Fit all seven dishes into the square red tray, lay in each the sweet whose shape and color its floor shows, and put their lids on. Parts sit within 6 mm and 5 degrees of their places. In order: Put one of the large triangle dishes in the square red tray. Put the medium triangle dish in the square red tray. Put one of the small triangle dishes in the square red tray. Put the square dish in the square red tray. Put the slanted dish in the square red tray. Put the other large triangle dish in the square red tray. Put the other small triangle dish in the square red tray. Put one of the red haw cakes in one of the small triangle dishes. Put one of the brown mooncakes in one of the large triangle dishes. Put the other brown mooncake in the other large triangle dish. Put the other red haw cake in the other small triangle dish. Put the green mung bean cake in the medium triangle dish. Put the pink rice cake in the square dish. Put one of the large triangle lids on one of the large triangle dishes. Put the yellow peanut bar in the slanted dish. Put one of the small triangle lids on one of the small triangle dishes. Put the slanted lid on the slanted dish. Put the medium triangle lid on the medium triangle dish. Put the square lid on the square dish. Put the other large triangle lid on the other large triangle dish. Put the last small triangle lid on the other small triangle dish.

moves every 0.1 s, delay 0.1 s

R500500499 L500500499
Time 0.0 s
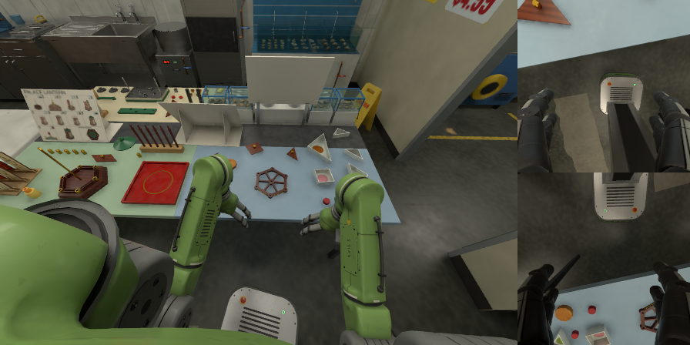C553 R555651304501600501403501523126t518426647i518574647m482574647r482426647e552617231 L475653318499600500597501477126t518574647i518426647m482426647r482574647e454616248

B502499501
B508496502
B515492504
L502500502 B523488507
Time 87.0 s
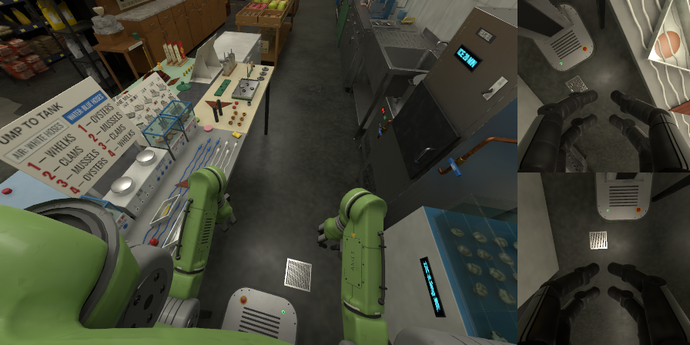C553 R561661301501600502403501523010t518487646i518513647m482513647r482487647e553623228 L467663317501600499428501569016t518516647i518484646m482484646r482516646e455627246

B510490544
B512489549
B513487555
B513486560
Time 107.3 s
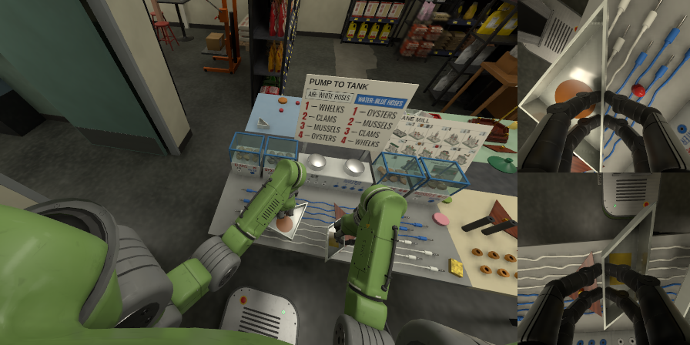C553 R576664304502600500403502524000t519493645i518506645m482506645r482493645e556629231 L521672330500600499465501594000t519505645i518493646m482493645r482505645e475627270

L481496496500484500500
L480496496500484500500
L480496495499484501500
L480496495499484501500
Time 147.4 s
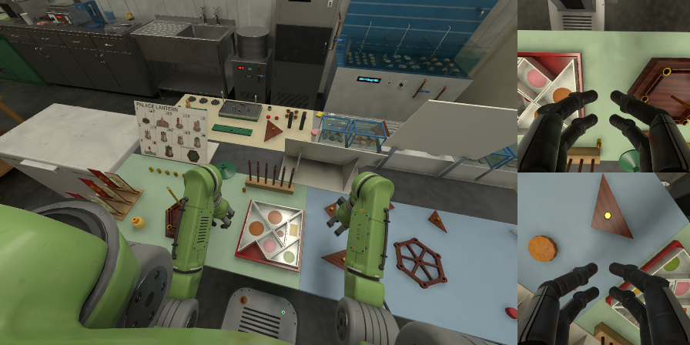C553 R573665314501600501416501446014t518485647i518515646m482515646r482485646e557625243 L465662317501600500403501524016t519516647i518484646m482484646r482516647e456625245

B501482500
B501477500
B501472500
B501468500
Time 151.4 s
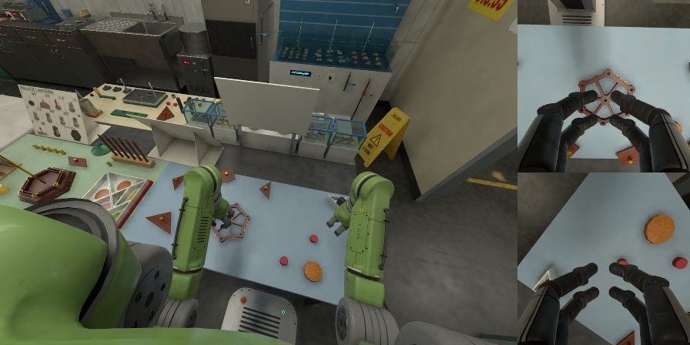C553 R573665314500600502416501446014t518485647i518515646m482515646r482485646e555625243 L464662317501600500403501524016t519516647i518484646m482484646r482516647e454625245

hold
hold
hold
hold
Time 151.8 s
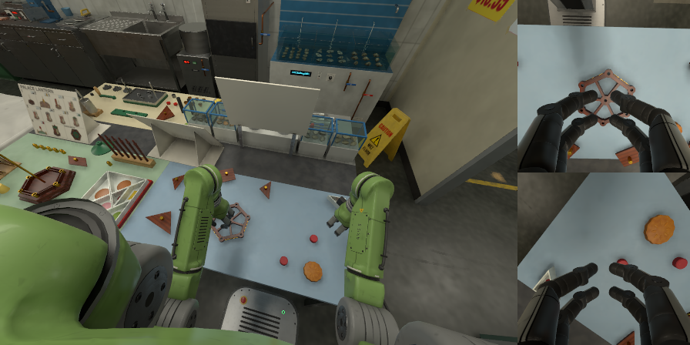C553 R573665314501600501416501446014t518485647i518515646m482515646r482485646e556625243 L465662317501600500403501524016t519516647i518484646m482484646r482516647e455625245

R501500499m500501500r500499500 Lt500501500i500499500m500499500r500501500
R501500501t500499500 L503501498500502500500t500506500i500493500m500493500r500506500
R502501503 L506503496500505500500t500512500i500488500m500488500r500512500
R503503506 L512505494500509500500t500514500i500486500m500486500r500514500
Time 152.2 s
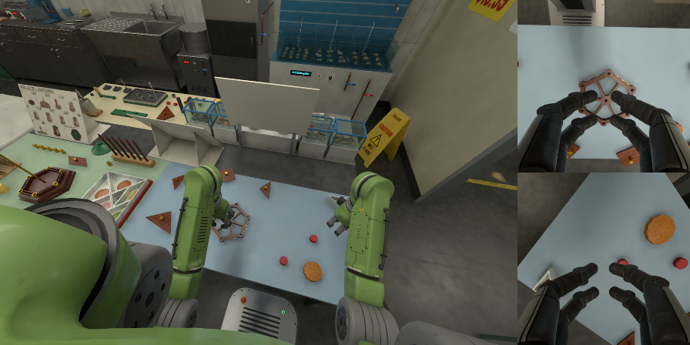C553 R573665315500600502416501446014t518485647i518515646m482515646r482485647e556625244 L465662317501600500403501525022t519519647i518481646m482481646r482519647e454625245

R504505509 L517507492500512500500r500510500
R506506511 L521509490500514500500
R507506513 L524511488500516500500t500501500
R508507513 L526511487500518499500
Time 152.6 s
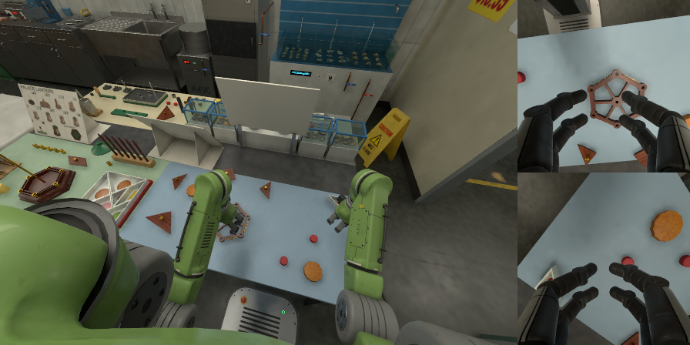C553 R576668319500600501416501446015t518484647i518515646m482515646r482485647e557626249 L473666313501600500409501542046t519531647i518469646m482469646r482530647e453627244

R508507514 L525511488500518499500
R507507514 L525511488500518499500
R507506514 L524511489500518500500
R507506513 L525510489500518500500
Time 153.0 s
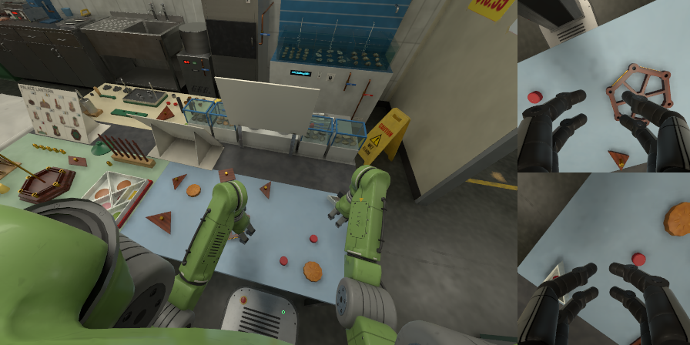C553 R579671326500600501416501446015t518484647i518515646m482515646r482485647e559627255 L484671309501600499424501565046t519531647i518469646m482469646r482531647e450630244

R507506513 L525511488500517499500
R507506513 L525511488500517499500
R507506513501499500500 L525511488500517499500
R507507514 L526511488500518499500
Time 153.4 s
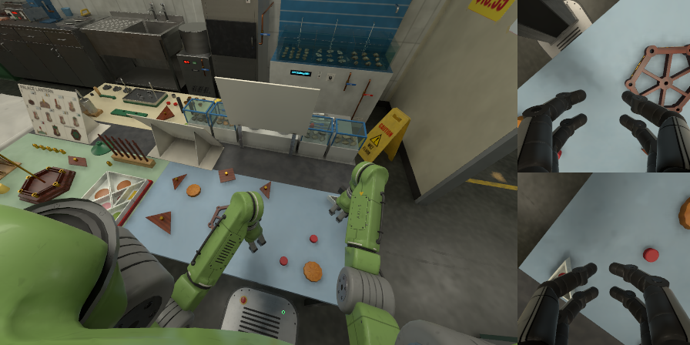C553 R582674332500600501416501446015t518484647i518515646m482515646r482485647e561627260 L494675305500600499443501582046t519531647i518469646m482469646r482531647e449632246

R507507514 L525511488500518499500
R507507514 L526511489500518499500
R507507514 L525511489500517500500
R507506514 L525511489500517500500
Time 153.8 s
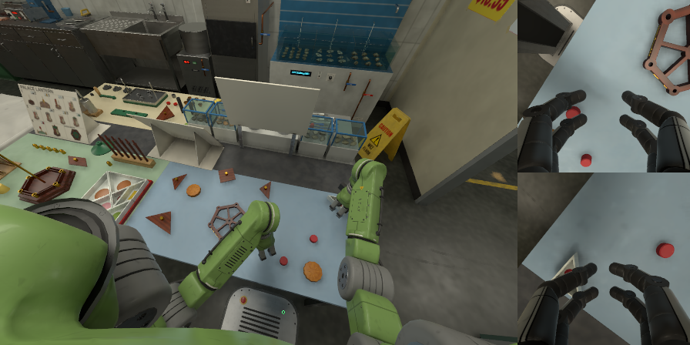C553 R585677338500600501416501445015t518484647i518515646m482515646r482485647e564627266 L505681301500600499466501594046t519531647i518469646m482469646r482531647e451634250

R507506513 L524511488500518499500
R507506513 L525511488499518499500
R507506514 L525510488499517499500
R507507514 L525510489500517499500
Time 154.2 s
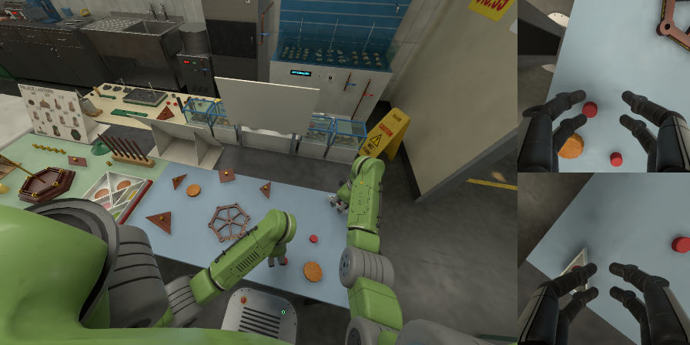C553 R588680344500600501416501445015t518484647i518515646m482515646r482485647e566626272 L516685296499600499491501600046t519531647i518469646m482469646r482531647e455636254

R507507513 L524510489500517499500
R506506512 L522510489500516499500
R505504510 L519508490500514499500
R503502507 L513506493500510499500
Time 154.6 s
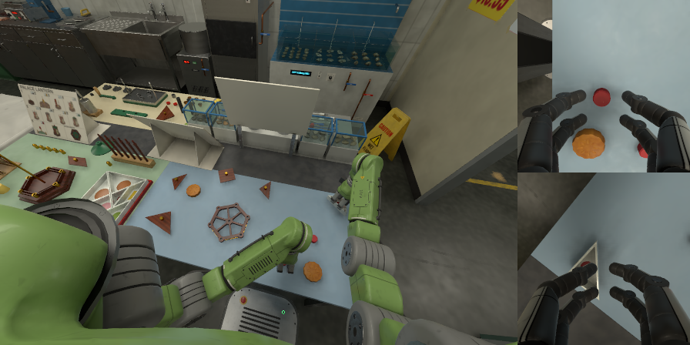C553 R591684350500600501416501445015t518484647i518515646m482515646r482485647e568624277 L527690292499600499515501599046t519531647i518469646m482469646r482531647e460637256

R502501504 L508504496500507499500
R500501502 L504501497
L500500498500501500500
R499499499
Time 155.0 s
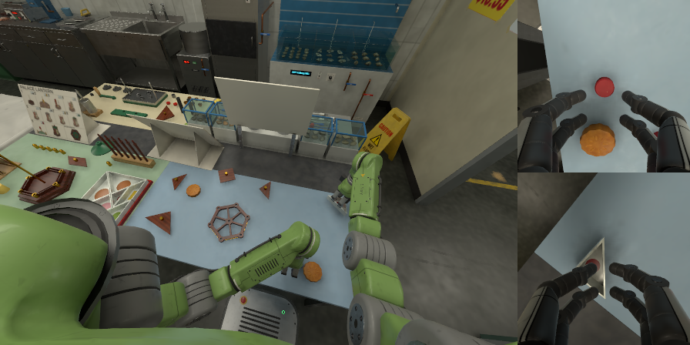C553 R592684352500600502416501445015t518484647i518515646m482515646r482485647e568623279 L530691291500600499523501597046t519531647i518469646m482469646r482531647e461637257

hold
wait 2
L499500500
R498499500
hold
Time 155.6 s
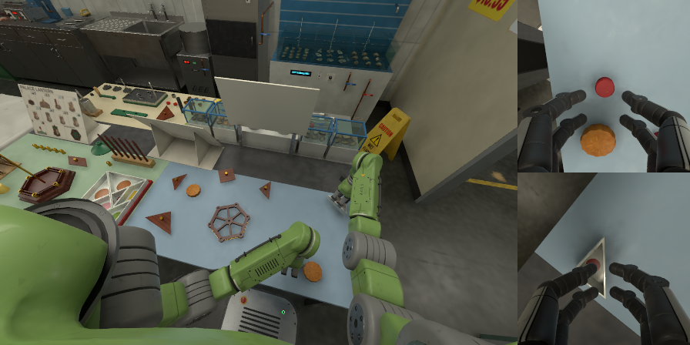C553 R592684352500600502416501445015t518484647i518515646m482515646r482485647e568624278 L530692291499600499523501597046t519531647i518469646m482469646r482531647e461638257

hold
hold
R499502499 L499502499
R499505499 L499505499
R498510499 L500509500
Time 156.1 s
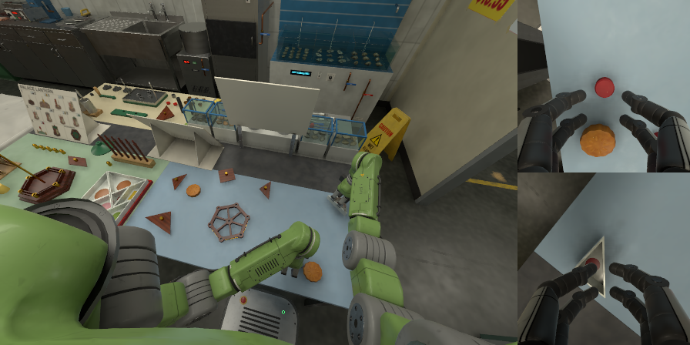C553 R592685352500600502416501445015t518484647i518515646m482515646r482485647e568624279 L530692291499600499523501597046t519531647i518469646m482469646r482531647e461638257

R498514500 L500512500
R498517499 L500514500
R499516499500500500500 L499513500
R500512499 L499511499
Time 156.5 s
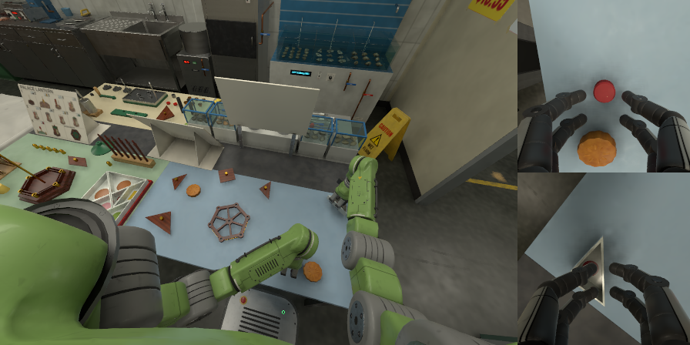C553 R591692352500600501416501445015t518484647i518515646m482515646r482485647e568625279 L530698291499600499524501597046t519531647i518469646m482469646r482531647e461639257

R499507499 L499507499
hold
R499500499
hold
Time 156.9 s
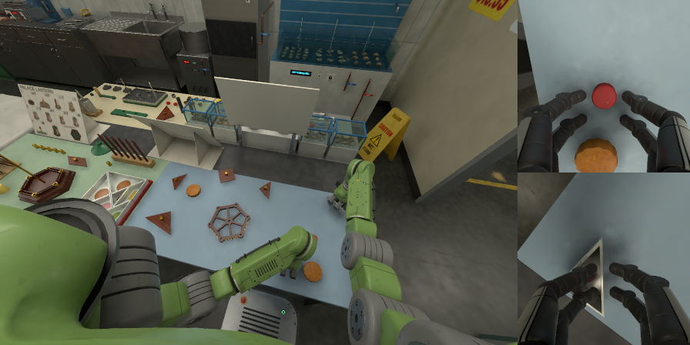C553 R591694352500600501416501445015t518484647i518515646m482515646r482485646e568626279 L530700291499600499523501597046t519531647i518469646m482469646r482531647e461640257

L500500500
Rt500504499i500498500m500498500r500502500 Lt500497500i500502500m500502500r500497500
Rt500506499i500496500m500496500r500505500 Lt500495500i500508500m500505500r500495500
Rt500505500 Lt500495500i500509500r500495500
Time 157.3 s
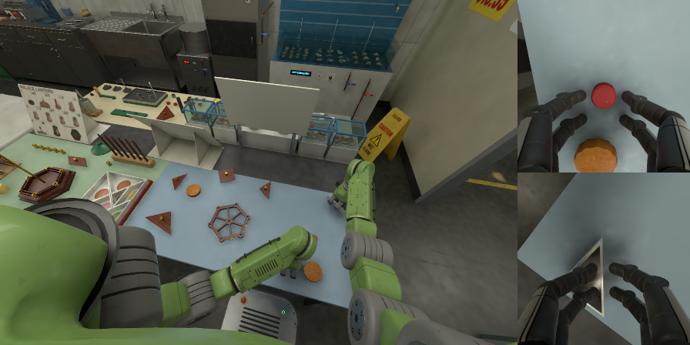C553 R591694352500600501416501445012t518486646i518514646m482515646r482485646e568626279 L530700291499600499523501597044t519530647i518470646m482470646r482530647e461640257

Rt500504500i500496500m500496500r500505500 Lt500495500i500504500m500505500r500495500
Rt500504500i500496500m500496500r500505500 Lt500495500i500504500m500505500r500495500
Rt500505500i500496500m500496500r500505500 Lm500505500
Ri500496500m500496500r500505500 Lt500496499i500506499m500505499r500494499
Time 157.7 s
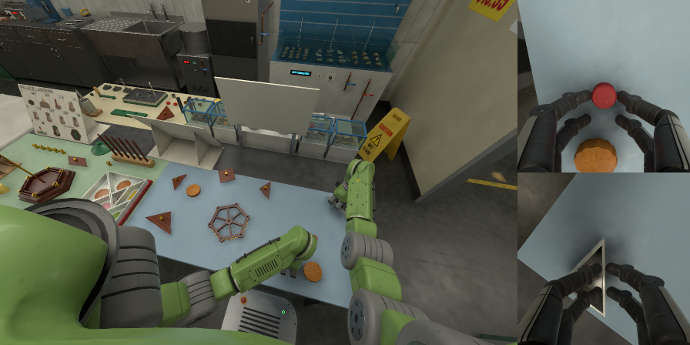C553 R591694352500600501416501445001t519492647i518510647m482510646r482492647e568626279 L530700291499600499523501597030t519523647i518477646m482477646r482523647e461640257

Rt500499500i500501500m500495500r500501500 Lt500489496i500517494m500516495r500483494
Rt500511494i500483492m500484492r500517491 Lt500482493i500527489m500524490r500475489
Rt500523486i500467479m500468479r500532478 Lt500485494i500522492m500517493r500483493
Rt500531478i500458467m500459467r500543465 Lt500487496i500518495m500505499r500495499
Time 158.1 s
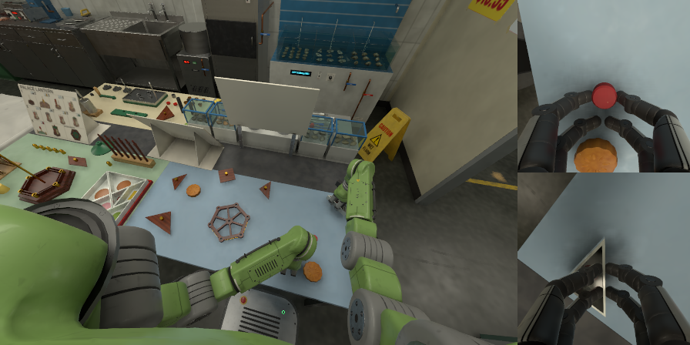C553 R591695352500600501416501445000t519494646i518507646m482507646r482493646e568626279 L530700291499600499523501597026t519521646i518480646m482493641r482505640e461640257

Rt500530479i500459468r500542467 Lt500490498i500512497m500497503r500504503
Rt500529480i500460469m500461469r500541468 Lt500493498i500510497m500494503r500506503
Lt500495499i500508498m500492503r500508503
Lt500496499i500506499m500492503r500508503
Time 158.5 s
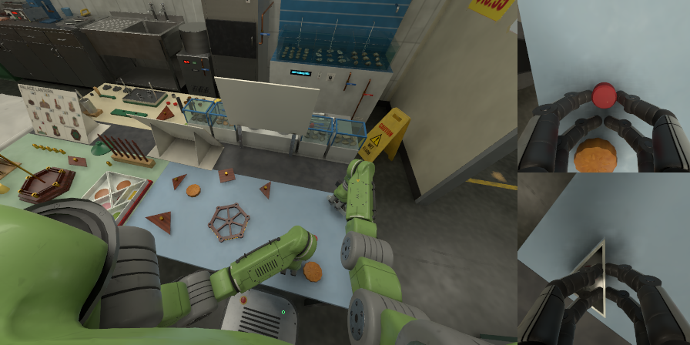C553 R591695352500600501416501445000t519495645i518507645m482507645r482494646e568626279 L530700291499600499523501597027t519522647i518479646m482488644r482511643e461640257

L499499499t500497499i500504499m500493502r500507502
R499496499 L499497499t500497499i500503499m500495501r500505501
R499492499 L499494499t500498499m500496500r500504501
R499488499 L499489499i500503499r500503501
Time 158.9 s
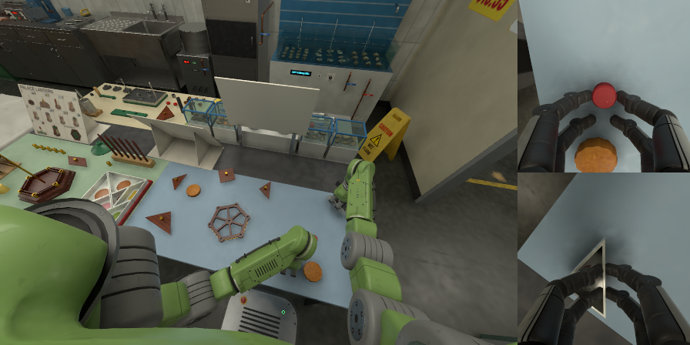C553 R591693352500600501416501445000t519495645i518507645m482507645r482494646e568626279 L530699291499600499523501597028t519522647i518478647m482481646r482518645e461640257

R499484499 L499486499m500498501
R499480499 L499482499m500499500
R498477498 L498480500t500496499i500506498m500502499r500498499
R494478495 L494481503t500495499m500503499r500497499
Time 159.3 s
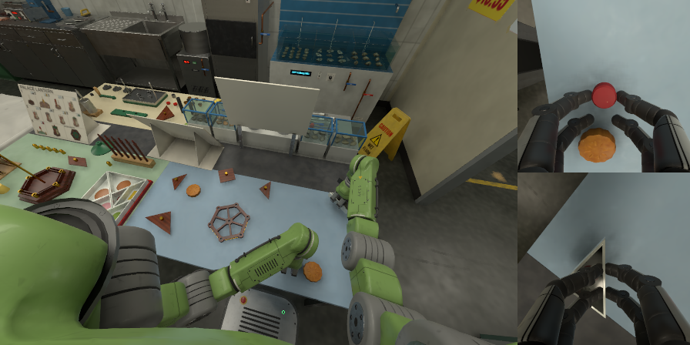C553 R591686352500600502416501445000t519495645i518507645m482507645r482494646e568624278 L530692291500600499523501597028t519522647i518478647m482480646r482519646e461638257

R490481491 L489483507i500507498
R483487486499495500500 L482486514m500502500
R477491481499490500500 L476489520t500496499i500506499
R471494476500487500500 L471491524t500497499i500505499m500499500r500501500
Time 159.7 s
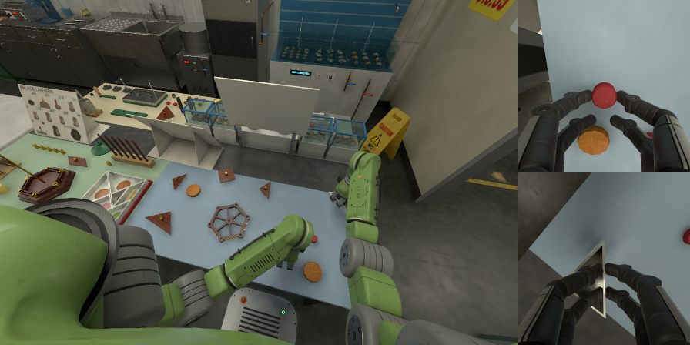C553 R586680347500600501419501441000t519495645i518507645m482507645r482494646e566625275 L524687296500600499523501597028t519522647i518478646m482482645r482517645e459636256

R466495472500487500500 L469492525i500504499r500502500
R463496470499487500500e490506484 L468492526t500498499m500497501r500503501e494491496
R464496470499487500500 L468491527i500503499
R465496470500487500500 L468492527m500498501
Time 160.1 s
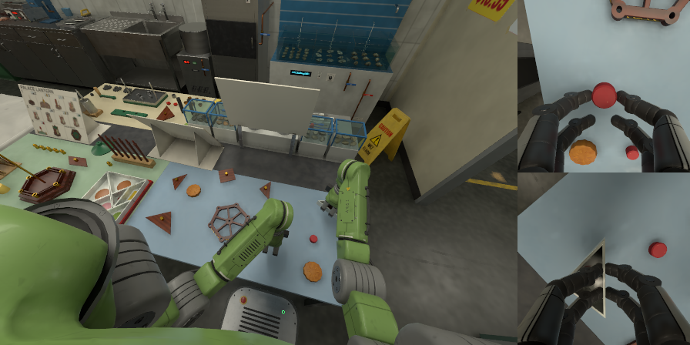C553 R571679334500600502433501426000t519495645i518507645m482507645r482494646e558630260 L510684309500600498523502597028t519523647i518478647m482480646r482519646e456634255

R465496470500487500500 L468493527t500496499i500505499m500501500r500499500
R465495471499487501500 L468492526t500495499i500507498m500503499r500497499
R465496471499487501500 L468491526r500496499
R465496471499487500500 L467492526r500498499
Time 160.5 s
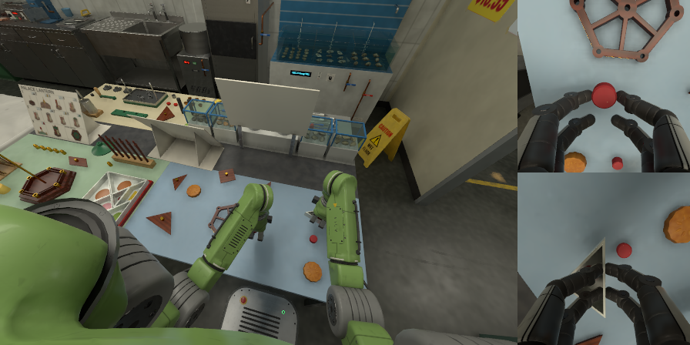C553 R556677322500600502448501415000t519495645i518507645m482507645r482494646e553632247 L497680320500600498523502597028t519522647i518478647m482482645r482517645e457632255

R465495471500487500500 L467492526t500497499i500505499m500499500r500501500
R465495470500487501500 L468492526i500504499
R465496471499487501500 L469491526t500498500m500497501r500503501
R468497474499488501500 L472492524i500503499
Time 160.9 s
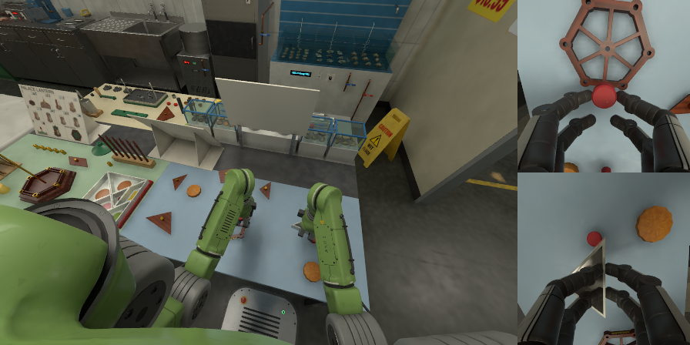C553 R542675310500600502465502406000t519495645i518507645m482507645r482494646e552631236 L483677331500600498523502597028t519522647i518478647m482481645r482518645e458629259

R472498477499490501500 L476493521
R480498483500493500500 L482494515
R487498488500495500500 L488495509t500498499m500499500r500501500
R493498493 L494497503
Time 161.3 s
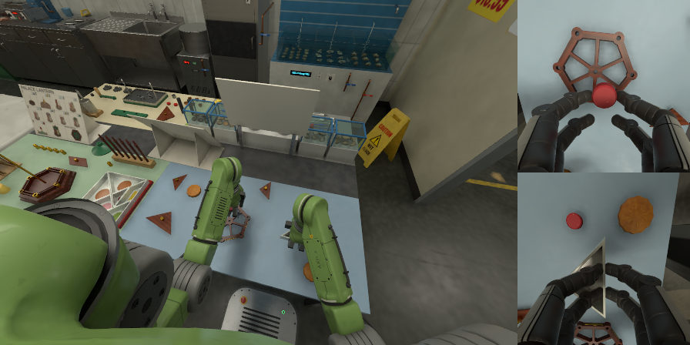C553 R533675302500600502476502403000t519495645i518507645m482507645r482494646e553631230 L475675338500600498524502597028t519522647i518478647m482480646r482519646e459628264

Lm500499500
Lr500501500
Lt500496499i500504499m500502500r500498500
L500500499t500495498i500506498m500503499r500497499
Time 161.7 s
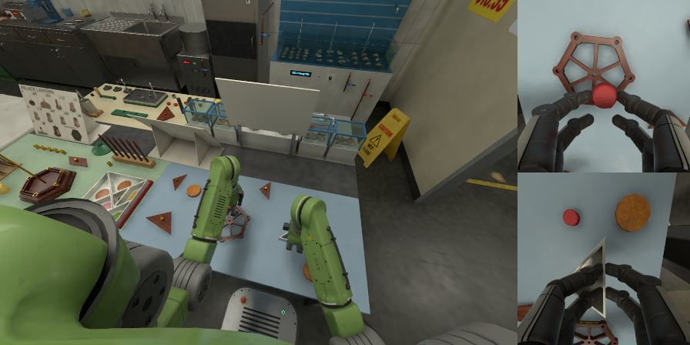C553 R532675302499600501477501403000t519495645i518507645m482507645r482494646e553631230 L475675339500600499523501597028t519523647i518478647m482479646r482520646e458628264

Li500507498m500504499r500496499
R500500499 Lt500496499m500502499r500498499
L501500499i500506499
hold
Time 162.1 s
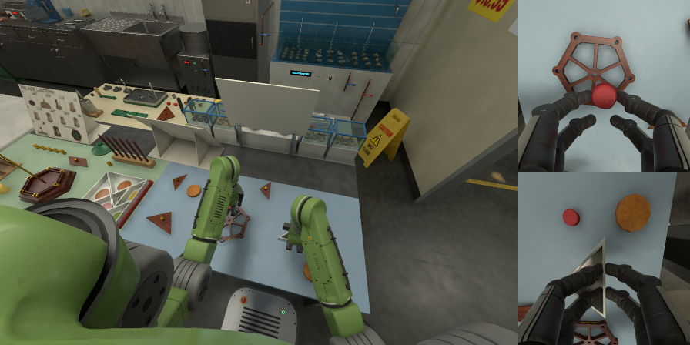C553 R533675302499600501477501403000t519495645i518507645m482507645r482494646e553631230 L475675339499600499523501597028t519522647i518478646m482482645r482517645e459628264

Li500505499m500499500
Lt500497500i500504499m500498501r500502501
hold
Lt500498499i500503499m500498501r500503501 B500501500
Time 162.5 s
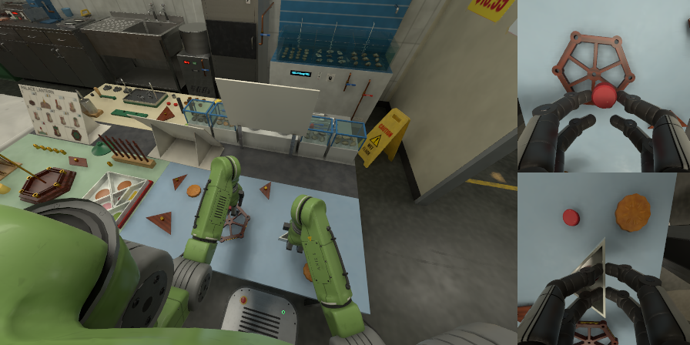C553 R533675302499600501477501403000t519495645i518507645m482507645r482494646e553631230 L475675339499600499523501597028t519522647i518478647m482481646r482518646e459628264

Lt500498499m500498500 B500504500
Lm500498500 B500509500
Li500503499 B500514500
B499520500
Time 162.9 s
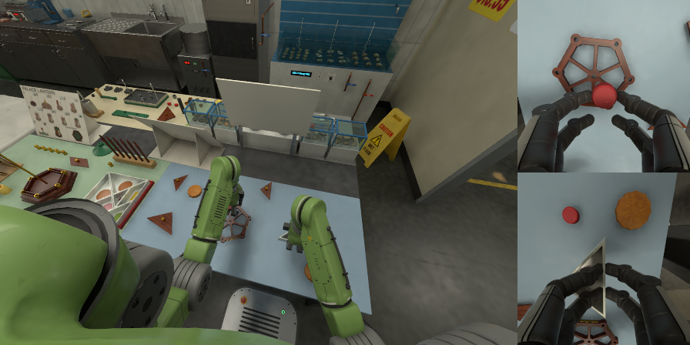C553 R532675302499600501477501403000t519495645i518507645m482507645r482494646e551631231 L475675339499600499523501597029t519523647i518478647m482479646r482519646e457628264

Lt500496499i500505499m500502500r500499500 B499524500
Li500506499m500503500r500498500 B499529500
L498499499 B499533500
Li500505499m500501500 B499538500
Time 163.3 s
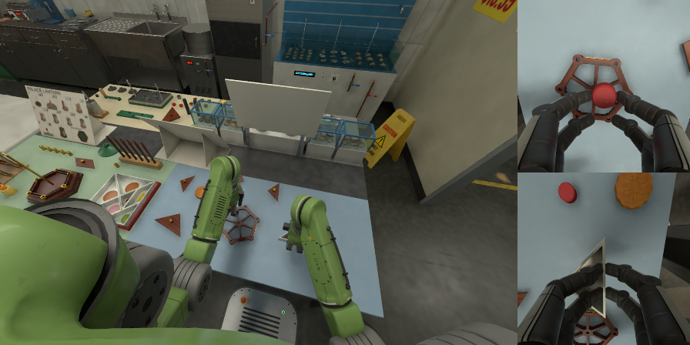C553 R532675302499600501477501403000t519495645i518507645m482507645r482494646e552631230 L475675339499600499523501597028t519522647i518478647m482481646r482518646e458628264

Lt500497499i500504499m500499500r500501500 B499541500
Lt500498499 B499545500
Li500503499m500498500r500502500 B499549500
Rt500528481 B499553500
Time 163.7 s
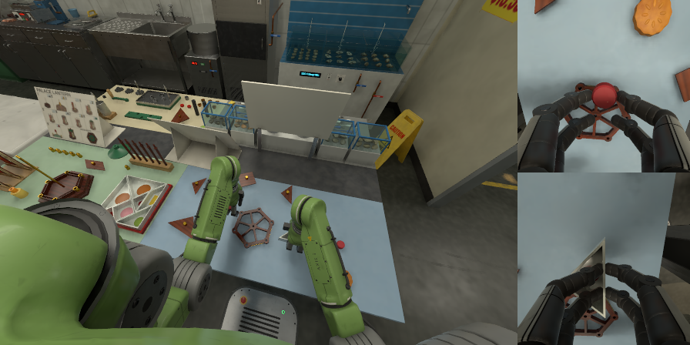C553 R532675302499600501477501403000t519495645i518507645m482507645r482494646e552631230 L475675339499600499523501597028t519523647i518478647m482480646r482519646e458628264

Lt500498500 B498556499
Lt500496499i500505498m500502499r500498499 B498559499
Lt500494499i500508498m500504499r500496499 B498561500
Li500507498 B498564500
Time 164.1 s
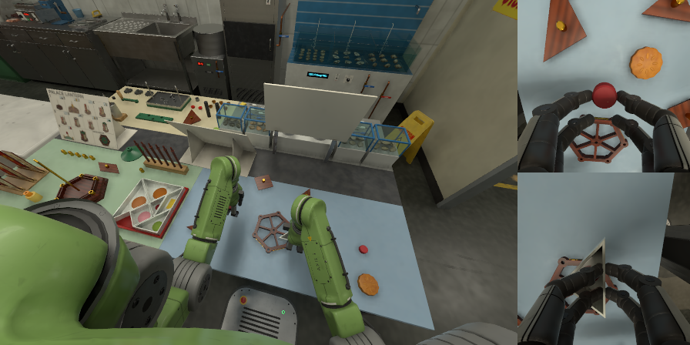C553 R532675302499600501477501403000t519495645i518507645m482507645r482494646e552631230 L475675339499600499523501597028t519522647i518479647m482481645r482518645e458628264

Lt500495499m500502500r500498500 B498565500
Lt500497499i500505498m500499500r500501500 B499567500
Li500504499m500498501r500502501 B499568500
Lt500498499m500497501r500503501 B498569500
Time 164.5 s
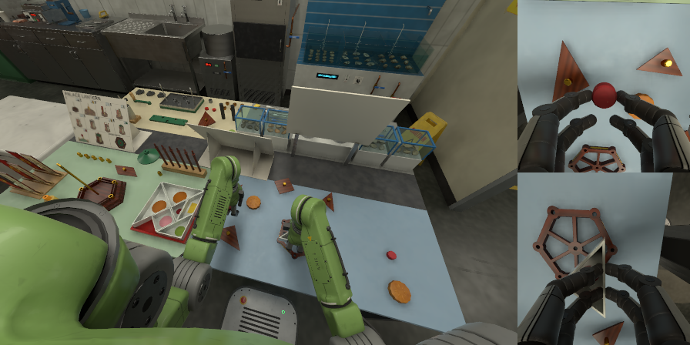C553 R532675302499600501477501403000t519495645i518507645m482507645r482494646e552631231 L475675339499600499523501597028t519522647i518478646m482482645r482517645e458628264

Li500503500 B498570500
Lm500498500 B498570500
Li500503499m500498500r500502500 B498569499
R500499499 Lt500498500i500503499 B498568499
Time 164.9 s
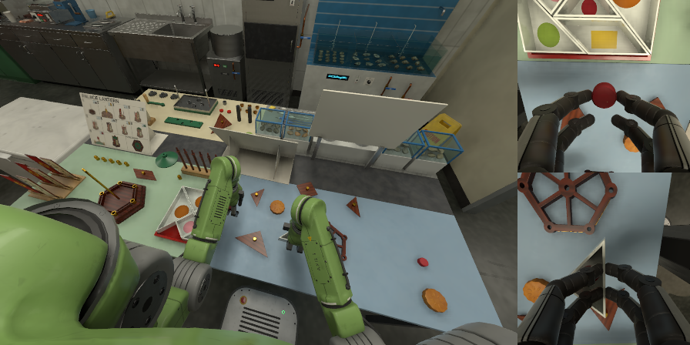C553 R533675301499600501477501403000t519495645i518507645m482507645r482494646e553631230 L475675339500600499523501597029t519522647i518478647m482480646r482519646e459628264

B498568500
Lt500497499i500504499m500501500r500499500 B498567500
Li500505499m500502500r500498500 B498566500
Li500504499m500501500r500499500 B498564500
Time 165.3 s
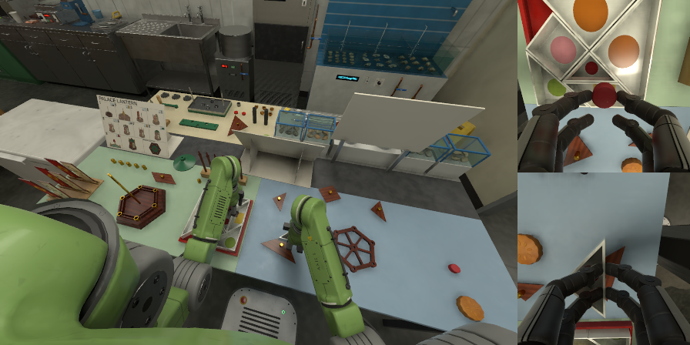C553 R533675302499600501477501403000t519495645i518507645m482507645r482494646e553631230 L475675339500600499523501597028t519522647i518478647m482480646r482519646e459628264

B498561500
Lt500498500i500503499m500499500r500501500 B499558500
B499555500
B499552500
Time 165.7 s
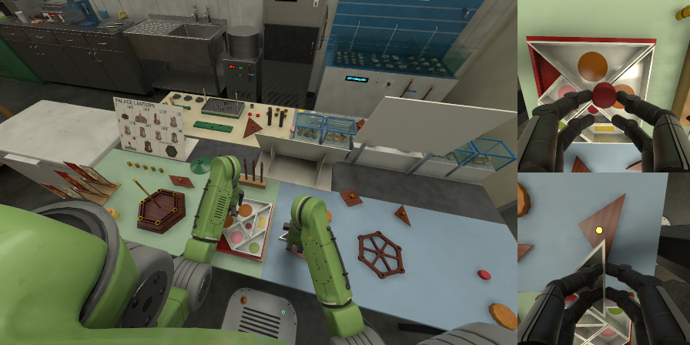C553 R533675302500600501477501403000t519495645i518507645m482507645r482494646e553631230 L475675339500600499523501597029t519523647i518478647m482480646r482519646e459628264

Lm500499500 B498549500
Lr500501500 B499545500
Lt500498499i500502499 B499541500
B499537499
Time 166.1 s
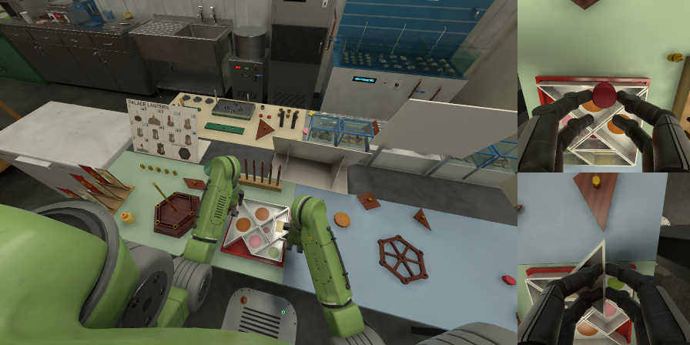C553 R533675301499600501477501403000t519495645i518507645m482507645r482494646e553631230 L475675339500600499523501597029t519523647i518478647m482479646r482520646e459628264

B499533499
Lt500497499i500505499m500502500r500498500 B499528500
Lt500494499i500509498m500506499r500494499 B499523500
Lt500493498i500511497m500507498r500493498 B499518500
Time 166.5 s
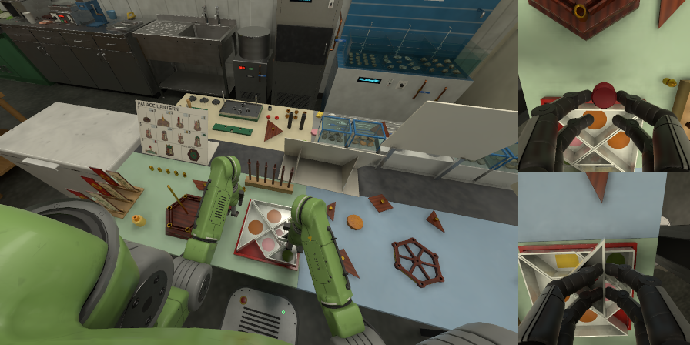C553 R533675301499600501477501403000t519495645i518507645m482507645r482494646e554631230 L476675338500600499523501597028t519522647i518478646m482480646r482519646e459628264

Li500509497 B500514500
Lt500495499i500507499m500501500r500499500 B500509500
Lt500497499i500505499m500497501r500503501
Li500504499m500496501r500504501
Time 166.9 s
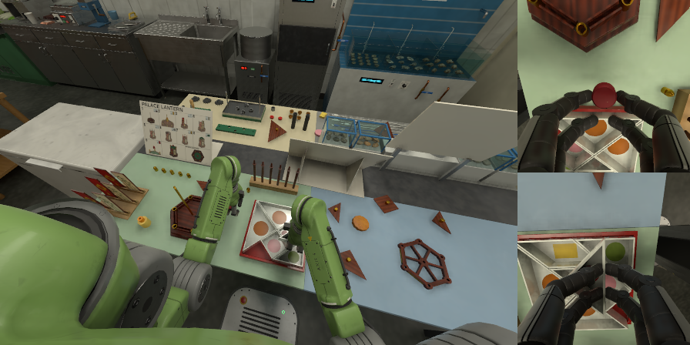C553 R533675301499600501477501403000t519495645i518507645m482507645r482494646e553631230 L476675338500600499523501597028t519522647i518478647m482484645r482515645e459628264

Lt500498499i500504499m500496501r500504501
Lm500497501
Li500503499r500502501
Lm500498500
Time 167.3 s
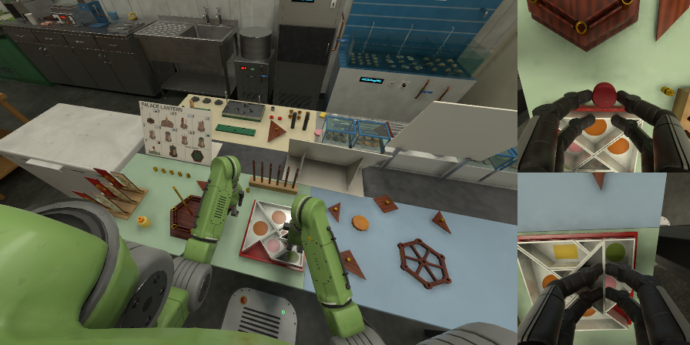C553 R532675302499600501477501403000t519495645i518507645m482507645r482494646e552631230 L475675339499600499523501597028t519522647i518478647m482480646r482519646e458628264

hold
Lt500498500m500499500r500501500
hold
Lt500497499i500504499m500501500r500500499
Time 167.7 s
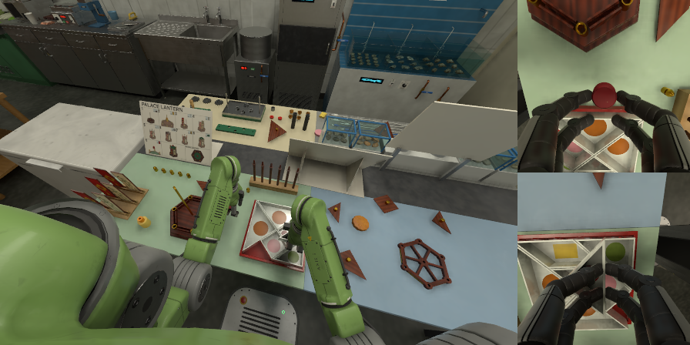C553 R533675302499600501477501403000t519495645i518507645m482507645r482494646e553631230 L475675339500600499523501597029t519523647i518478647m482479646r482520646e459628264

Lt500497499
R498499499e500504501 Li500503499m500500501e500505501
R495500498
R490501497 Li500504499m500501500
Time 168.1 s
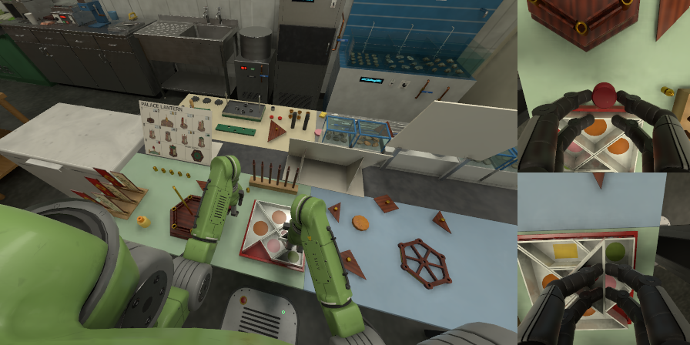C553 R532673301499600501477501403000t519495645i518507645m482507645r482494646e552631231 L475674339499600499523501597028t519522647i518478647m482479647r482519645e459628264

R484502496 Lm500501499
R479504495 Lm500500499
R474505494 Lr500500501
R472505493500499500500
